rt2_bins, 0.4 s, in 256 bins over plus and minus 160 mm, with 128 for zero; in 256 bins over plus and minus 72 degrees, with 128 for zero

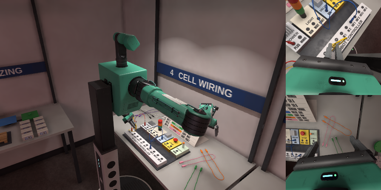R 434 -456 338, 34 8 -94, 22 -98 0, 110. L 204 112 142, 33 -55 -77, -86 -51 -1, 11. Base. Camera -508 -1103 1089, 50 76 -42, 83 -55 -1

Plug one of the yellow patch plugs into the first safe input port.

0 128 128 128 128 128 128 0 125 121 96 128 128 128 255 128 128 128
